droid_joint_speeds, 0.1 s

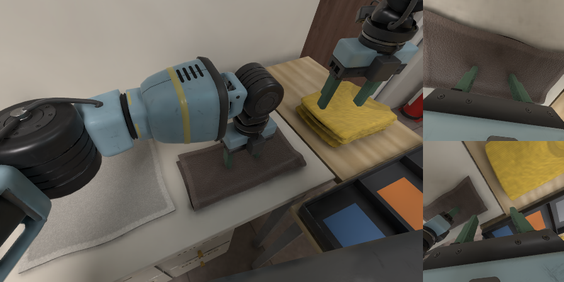R joints 133 65 -91 109 -81 99 -130, 469 -347 992, 0 0 -100, -9 -100 0, 70. L joints 112 -12 -92 68 84 -87 93, 464 -148 845, 0 0 -100, 21 -98 0, 68. Torso joints 378. Base. Head -12 52. Camera 199 -15 1274, 61 -12 -78, -20 -98 0

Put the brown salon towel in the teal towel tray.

[0.00, -0.01, 0.00, 0.00, 0.00, 0.00, 0.00, 0.36, -0.05, 0.02, -0.03, 0.01, -0.04, 0.03, -0.01, 0.38, 0.000, 0.000, 0.000, 0.00, 0.00, 0.00]
